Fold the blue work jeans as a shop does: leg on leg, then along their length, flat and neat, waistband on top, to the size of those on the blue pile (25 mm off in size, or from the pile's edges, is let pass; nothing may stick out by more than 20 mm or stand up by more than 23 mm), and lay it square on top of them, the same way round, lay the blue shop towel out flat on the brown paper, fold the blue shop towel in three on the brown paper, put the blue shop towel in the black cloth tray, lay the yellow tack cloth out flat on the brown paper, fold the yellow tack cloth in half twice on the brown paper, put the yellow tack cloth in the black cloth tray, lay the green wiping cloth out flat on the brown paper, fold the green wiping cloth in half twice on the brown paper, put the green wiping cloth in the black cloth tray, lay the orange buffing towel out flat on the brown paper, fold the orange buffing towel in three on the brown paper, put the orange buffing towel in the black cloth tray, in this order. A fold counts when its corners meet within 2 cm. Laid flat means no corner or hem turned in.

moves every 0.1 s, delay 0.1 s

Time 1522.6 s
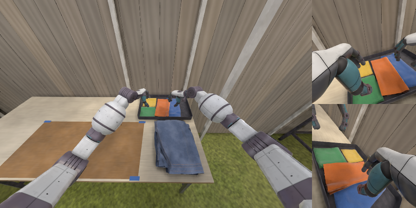C542 R536658430484598512439480577046t522525653i530590655m506591654e613612304 L482642419539591516499518402071t521488653i530397654m506396654e400635293 E500542

R493513510502487493500
R493512510502486493500
R493512510502486492500
R492512511502487492500
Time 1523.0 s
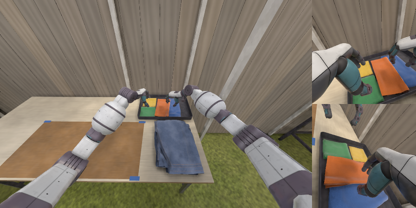C542 R534664435491599513423485562048t522524653i530592655m506592654e605610311 L482642419539591516499517402071t521488653i530397654m506396654e400635293 E500542

R492513510502487493500
R493514510502487493500
R494520508501492495500
R495524507
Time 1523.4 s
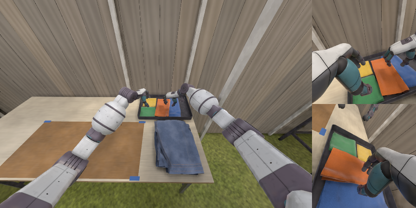C542 R531670439499599515410493544048t522524653i530592655m506592654e594607319 L482642419539591516499517402071t521488653i530397654m506396654e400635293 E500542

R498518503
hold
hold
hold
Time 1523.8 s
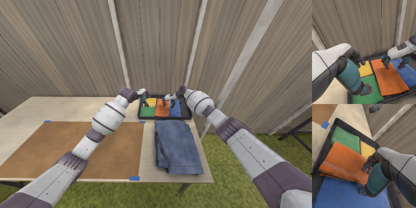C542 R530676441501599515409494542048t522524653i530592655m506592654e589608320 L482642419539591516499517402071t521488653i530397654m506396654e400635292 E500542

hold
hold
R500500501
R500500501
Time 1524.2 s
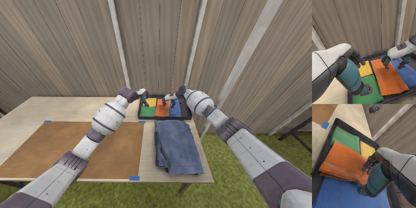C542 R530676441501599515410494542048t522524653i530592655m506592654e589608320 L482642419539591516499517402071t521488653i530397654m506396654e400635293 E500542

hold
hold
hold
R500503500
R500506500
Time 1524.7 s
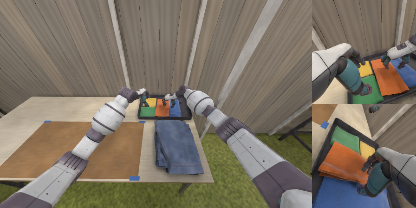C542 R530676442501599515410494542048t522524653i530592655m506592654e588608321 L482642419539591516499517402071t521488653i530397654m506396654e400635293 E500542

R500507500
R500506500
R500506500
R500506500
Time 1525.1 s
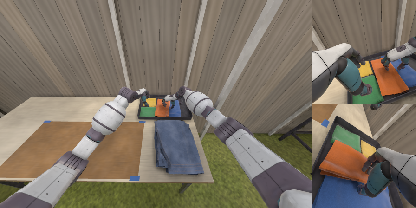C542 R530679441501599515409494542048t522524653i530592655m506592654e587609321 L482642419539591516499517402071t521488653i530397654m506396654e400635293 E500542

R500504500
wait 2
Rt500502500i500498500m500499500
Rt500505500i500495500m500495500
Ri500495500
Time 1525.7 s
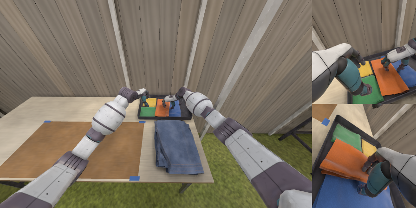C542 R529681441501599515410494542047t522524653i530591655m506592654e586609321 L482642419539591516499517402071t521488653i530397654m506396654e400635293 E500542

Rt500504500i500494500m500495500
Rt500503500i500494500m500495500
Rt500503500i500494500m500495500
Rt500503500i500494500m500495500
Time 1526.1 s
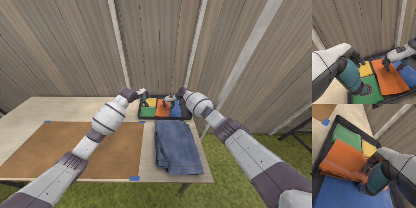C542 R529681441501599515410494542035t522529653i530585655m506585654e587609321 L482642419539591516499517402071t521488653i530397654m506396654e400635293 E500542

Rt500504500i500494500m500495500
Rt500504500i500493500m500495500
Rt499504500i500493499m500495500
Rt499504500i500493499m500495500
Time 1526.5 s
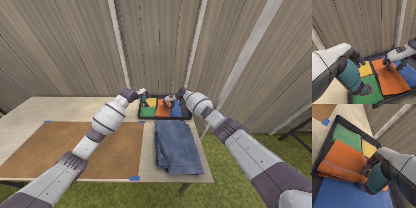C542 R529681441501599515410494542025t522533653i530578655m506579654e587609321 L482642419539591516499517402071t521488653i530397654m506396654e400635293 E500542

Rt500504500i500493499m500495500
Rt500505500m500495500
Rt500505500i500495500m500495500
Rt500505500i500495500m500495500
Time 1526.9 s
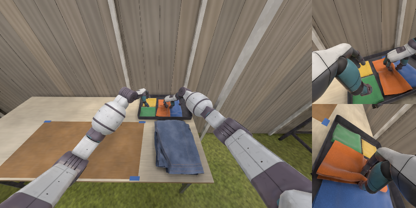C542 R529681441501599515410494542015t521537653i530572655m506573655e587609321 L482642419539591516499517402071t521488653i530397654m506396654e400635293 E500542

Rt500506500i500495500m500495500
Rt500506500i500494500m500494500
Rt501507499i500493499m500494499
Rt501504499i500492499m500493499
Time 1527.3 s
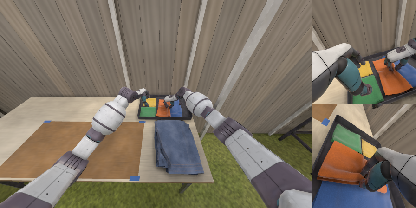C542 R529681442501599515410494542009t520540654i530568656m506569656e587609321 L482642419539591516499517402071t521488653i530397654m506396654e400635293 E500542

Ri500496499m500493499
Rt502509498i499495498m500497498
Rt502517496i499491496m501496497
Rt503524493i499489495m501494496 L500500500
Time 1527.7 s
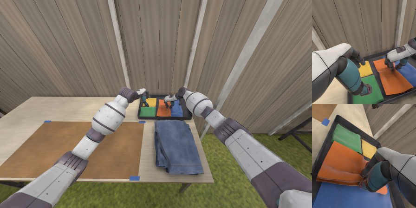C542 R529681441501599515410494542006t519538654i530563655m505566655e587609321 L482642419539591516499517402071t521488653i530397654m506396654e400635293 E500542

Rt504525493i499489495
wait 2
R500497501
R499493500e504495502
R499491500
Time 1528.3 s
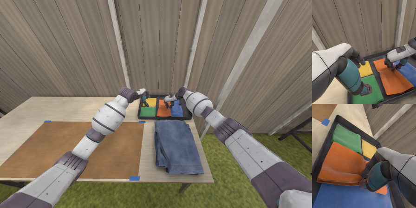C542 R529680441501599515410494542004t518540654i529562654m506566655e587609321 L482642419539591516499517402071t521488653i530397654m506396654e400635293 E500542

R499491500
R497492499
R497491500
R498491500
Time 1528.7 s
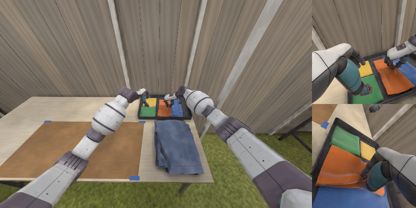C542 R529676441501599515410494542004t518540654i529562654m506566655e589607321 L482642419539591516499517402071t521488653i530397654m506396654e400635293 E500542

R498492499
R497492499
R497491500
R498491500
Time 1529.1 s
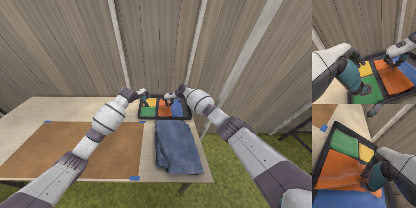C542 R528672441501599515410494542004t518540654i529562654m506566655e590606321 L482642419539591516499517402071t521488653i530397654m506396654e400635293 E500542

R498492499
R498492499
R498492500
R499494500
